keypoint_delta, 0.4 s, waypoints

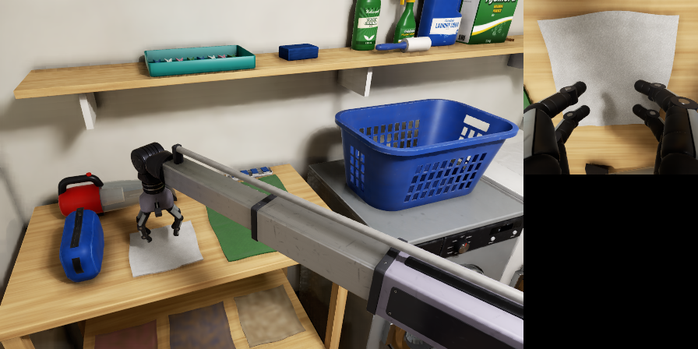R -300 675 847, 0 100 0, -94 0 -35, 61, tips 18 -39 147, 18 38 147, -18 38 147, -18 -38 147. Camera 734, 0 49 87, 100 0 0

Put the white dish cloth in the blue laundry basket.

R500524500t500500501i500500500m500500500r500499500
